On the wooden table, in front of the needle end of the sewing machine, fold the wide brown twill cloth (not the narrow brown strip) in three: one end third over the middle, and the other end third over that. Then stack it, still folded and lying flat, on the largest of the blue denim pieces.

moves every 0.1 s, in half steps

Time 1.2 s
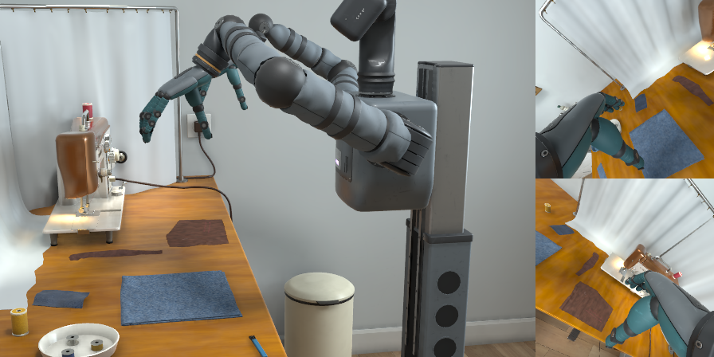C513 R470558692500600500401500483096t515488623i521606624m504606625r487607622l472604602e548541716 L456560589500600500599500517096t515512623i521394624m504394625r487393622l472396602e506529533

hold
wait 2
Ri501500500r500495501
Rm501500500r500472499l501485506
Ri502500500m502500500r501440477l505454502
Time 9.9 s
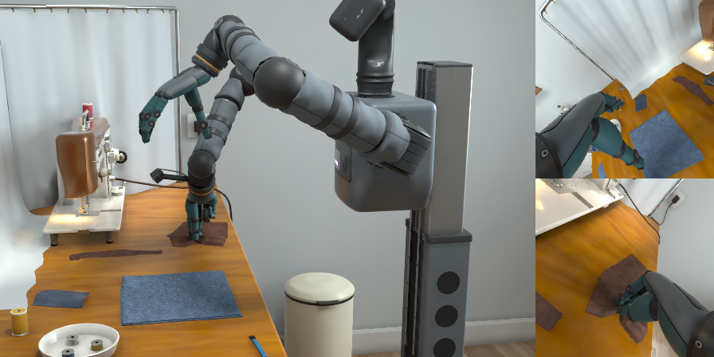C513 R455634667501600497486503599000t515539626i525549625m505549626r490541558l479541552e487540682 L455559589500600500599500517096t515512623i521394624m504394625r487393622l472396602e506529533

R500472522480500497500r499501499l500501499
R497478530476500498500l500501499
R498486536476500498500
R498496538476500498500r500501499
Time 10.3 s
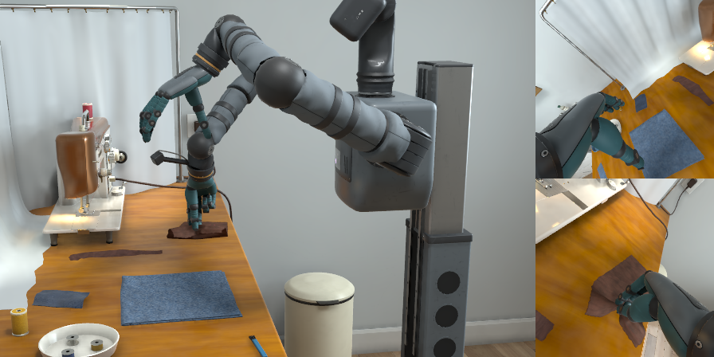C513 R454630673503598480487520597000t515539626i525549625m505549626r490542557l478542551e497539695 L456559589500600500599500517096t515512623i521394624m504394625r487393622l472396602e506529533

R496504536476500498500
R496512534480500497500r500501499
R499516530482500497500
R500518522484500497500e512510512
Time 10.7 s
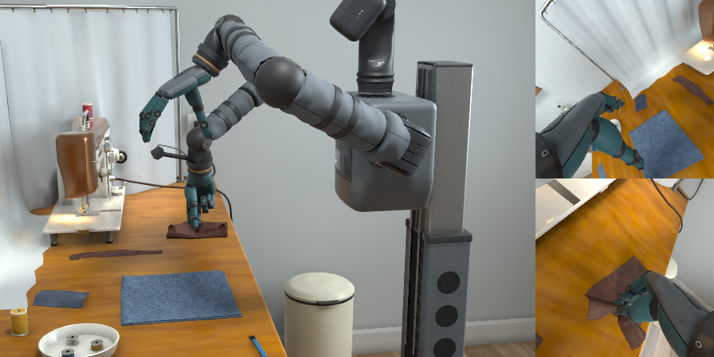C513 R453632680506593464487536592000t515539626i525549625m505549626r490543556l478542551e504544703 L456559589500600500599500517096t515512623i521394624m504394625r487393622l472396602e506529533

R501516516488500500500e502504502
R501508508494500501500
R502502502
hold
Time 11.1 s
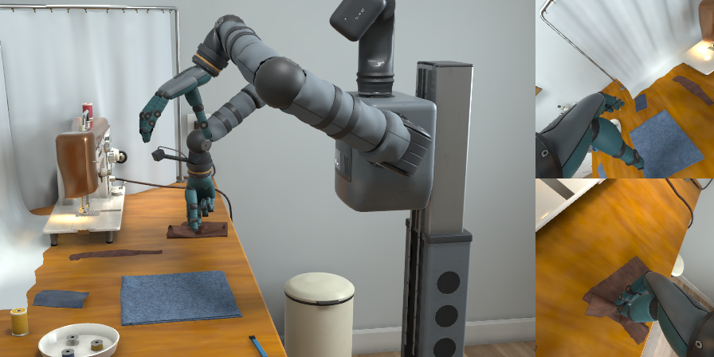C513 R453634682506591458487542590000t515539626i525550625m505549626r490543556l478542551e505544704 L456559589500600500599500517096t515512623i521394624m504394625r487393622l472396602e506529533

hold
hold
R502494502t502525490i496490496m500490494
R499490506t501512495i498499499m501499497r500500503l500499501
R498490510t500495498i501512500m501514500r500499504l500499504
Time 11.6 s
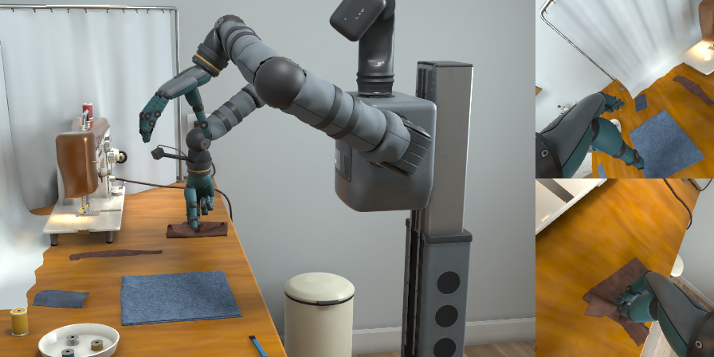C513 R452633683506591459487542590000t516540625i524552626m507551626r490542557l478541552e506544704 L456559589500600500599500517096t515512623i521394624m504394625r487393622l472396602e506529533

R499492516t499486499i501516501m500518500r500498508l501498508
R501492520502500500500t499483499i500517499m500518499r500499504l501498507
R498492522506500501500t500488500i499511499m500510499
R498492526514500502500i499504499m500503499r500500502
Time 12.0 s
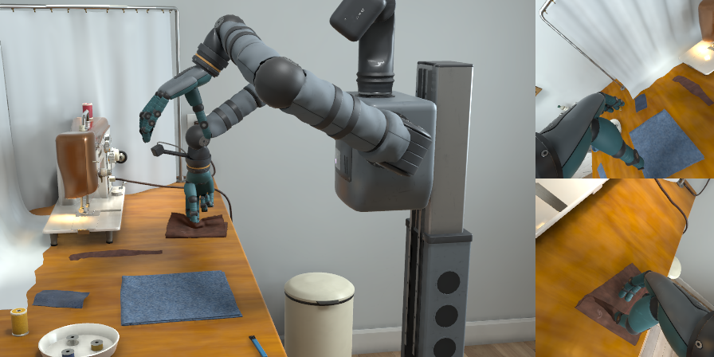C513 R451632688506592461487539591029t515525624i524569625m507569625r490541563l479539559e507544705 L456559589500600500599500517096t515512623i521394624m504394625r487393622l472396602e506529533

R499492530520500503500r500499503
R503494531526500504500t500500501
R505494529528500505500
R509494528528500503500r500500501
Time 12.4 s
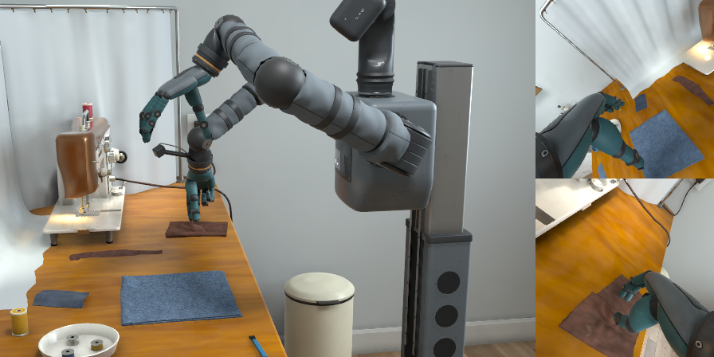C513 R451631696503598479486521597029t515525625i524569625m507569625r490540565l479539559e506542704 L456559589500600500599500517096t515512623i521394624m504394625r487393622l472396602e506529533

R509492528528500503500
R509494528530500505500
R508494526528500505500
R506496515516500503500
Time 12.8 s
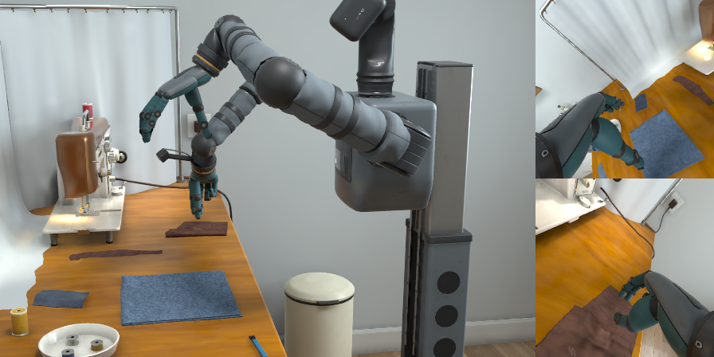C513 R452630702500600499486501599029t515525625i524569625m507569625r490540566l479539559e504540702 L456559589500600500599500517096t515512623i521394624m504394625r487393622l472396602e506529533

hold
hold
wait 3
R504498499
hold
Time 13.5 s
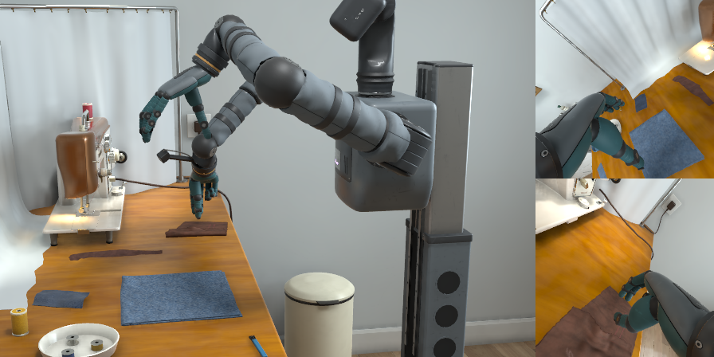C513 R453630703500600500486500599029t515525625i524569625m507569625r490540566l479539559e504540701 L456559589500600500599500517096t515512623i521394624m504394625r487393622l472396602e506529533

hold
hold
R515512505500510500500
R525524508500518498500
R519524507502514498500
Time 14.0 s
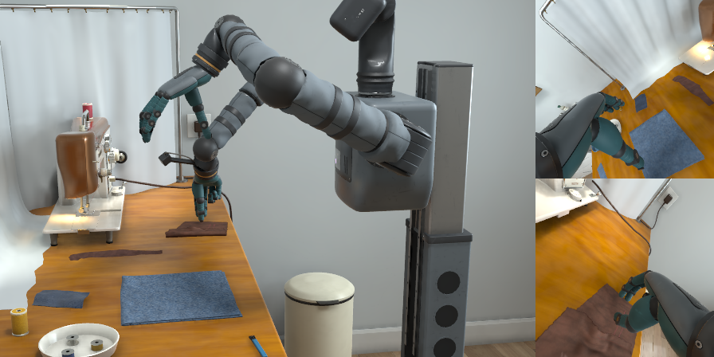C513 R455632704500600500491500600029t515525625i524569625m507569625r490540566l479539559e503542702 L456559589500600500599500517096t515512623i521394624m504394625r487393622l472396602e506529533

R508518501
R502514498500500502500
R502508498
hold
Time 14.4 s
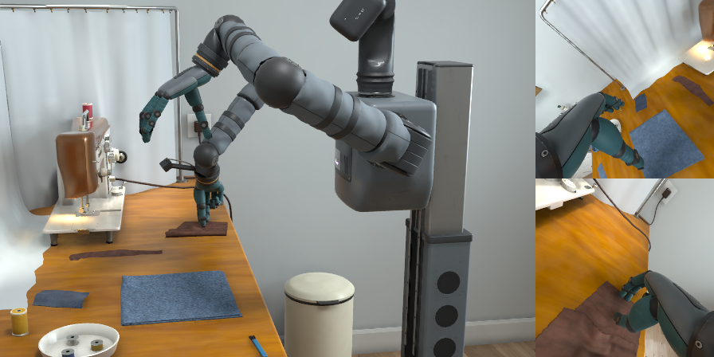C513 R456636704500600500495500600029t515525625i524569625m507569625r490540566l479539559e502543701 L456559589500600500599500517096t515512623i521394624m504394625r487393622l472396602e506529533

hold
R502502500
Rt500500499
Rt501504499i500498500m500498500
R504502499t501506500i500496501m500496501
R504504499t501504500i500496500
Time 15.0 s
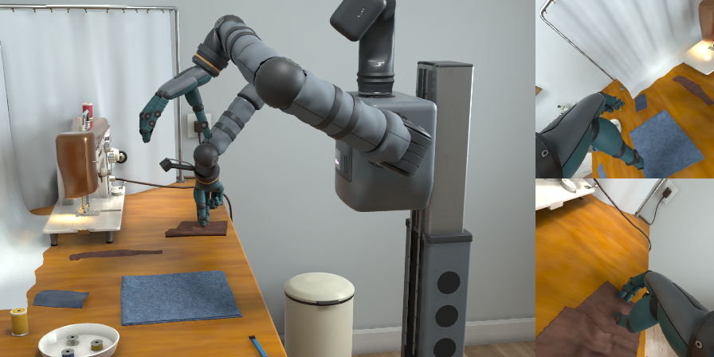C513 R456636704500600500495500600025t515527624i524567625m507567625r490540566l479539559e502543701 L456559589500600500599500517096t515512623i521394624m504394625r487393622l472396602e506529533

Rt500503500i500495500m500496500
Rt500504500i500494500m500494500
Ri500495500
Rt500504500i500494500m500495500
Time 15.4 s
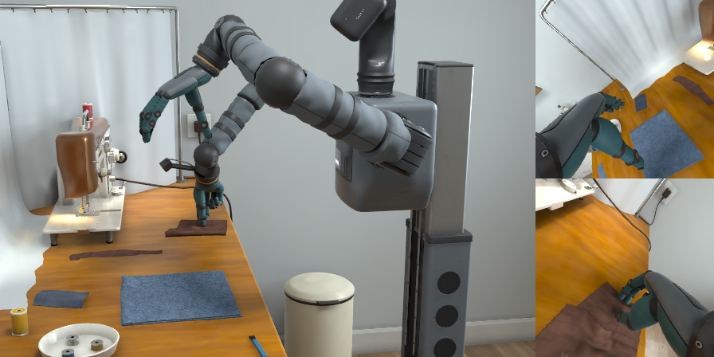C513 R456636704500600500495500600017t515530624i524562626m507562625r490540566l479539559e502543701 L456559589500600500599500517096t515512623i521394624m504394625r487393622l472396602e506529533

Rt500505500i500494500m500495500
Rt500505500i500494500m500495500
Rt500505500i500494500m500495500
Rt500506500i500494500m500494500
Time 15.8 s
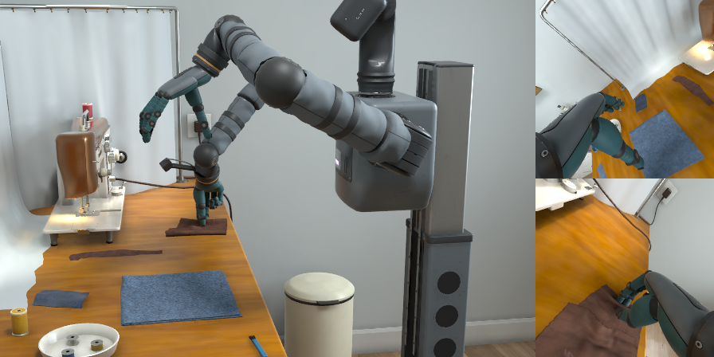C513 R456636704500600500495500600007t515534625i524555626m507556626r490540566l479539559e502543701 L456559589500600500599500517096t515512623i521394624m504394625r487393622l472396602e506529533

Rt500506500i500494500m500494500
Rt501507500i500494499m500494500
Rt501508500m500494500
Rt501509497i499496498m499497498
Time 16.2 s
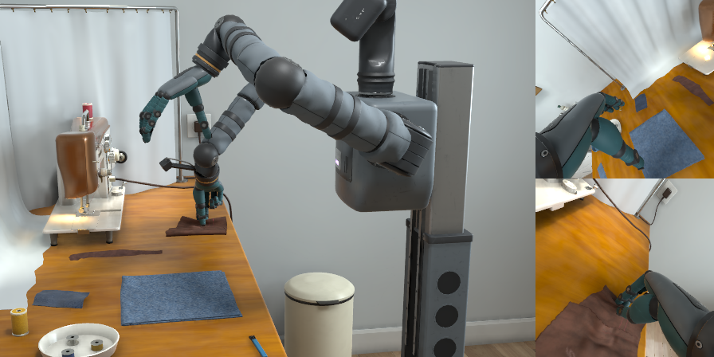C513 R455636704499600500495500600000t514537626i525550626m507550626r490540566l479539559e502543701 L456559589500600500599500517096t515512623i521394624m504394625r487393622l472396602e506529533

Rt502519494i497492497m499492496r500501498l500500498
R506506501t503527489i496490495m498488493r500500497l501500497
Rt504529489i496490496m498487494
Rm498487493r500500497l501501497
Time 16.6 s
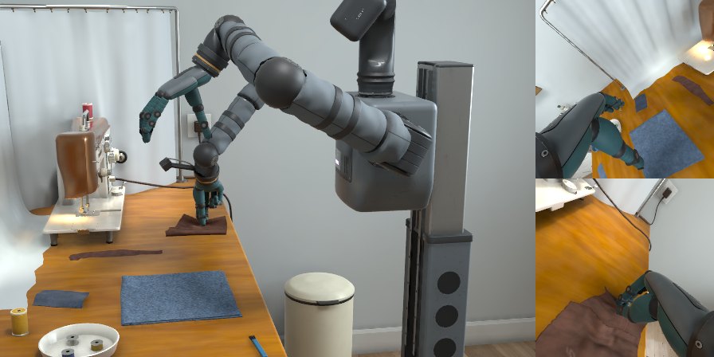C513 R455636704500600500495500600000t514538626i524547625m507550626r490540563l479539557e502543701 L456559589500600500599500517096t515512623i521394624m504394625r487393622l472396602e506529533

Rr500500497
Ri496489495l500500498
R506504499r500500497l500500498
Rl500500498
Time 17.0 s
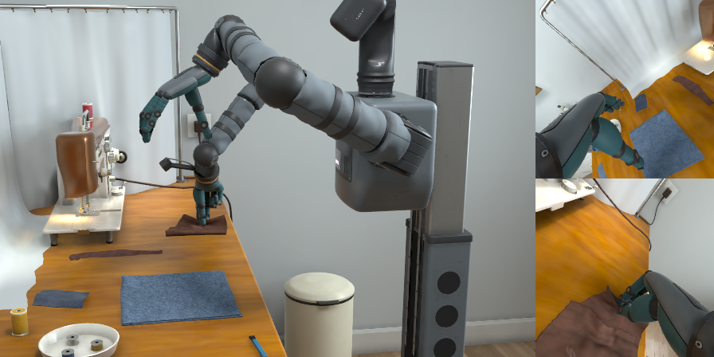C513 R455636704500600500495500600000t514538626i524548625m504549626r490540560l479540554e502543701 L456559589500600500599500517096t515512623i521394624m504394625r487393622l472396602e506529533

Rr500501497l500501498
R502494498l500501498
R505482497502500498500r500501498
R506468491506500499500l500501499
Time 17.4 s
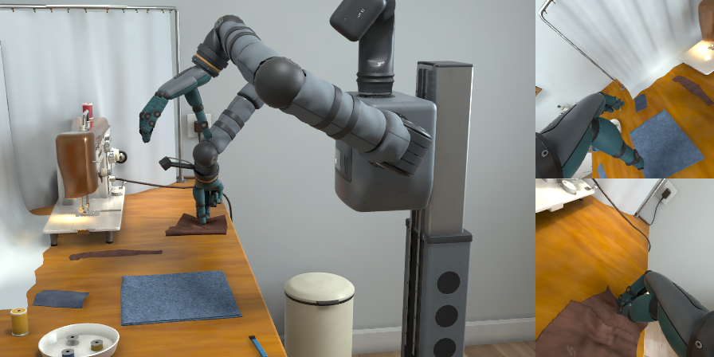C513 R456635704500600500495500600000t514538626i524548625m504549626r490541558l478541552e502542701 L455559589500600500599500517096t515512623i521394624m504394625r487393622l472396602e506529533

R505460481508500499500r499501499l500501499
R503462468508500499500
R503472458510500500500r500501499
R504482452510500500500r500501499
